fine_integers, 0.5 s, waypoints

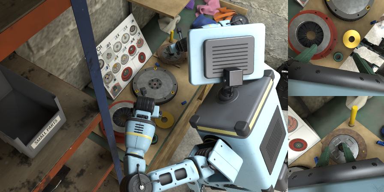R 576 -325 99, 59 -32 -74, -47 -88 0, 38. L 422 190 173, 15 -30 -94, -89 -45 0, 110. Base. Camera 89 724 1237, 31 -48 -82, -84 -55 0
57568,-32517,9883,26969,-6789,10373,3795,42226,18997,17281,24968,-15295,4366,11000,0,0,0

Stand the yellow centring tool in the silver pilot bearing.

59777,-44033,9121,27256,-4182,12251,4195,42218,18976,17213,24974,-15294,4346,11000,-3,5,0
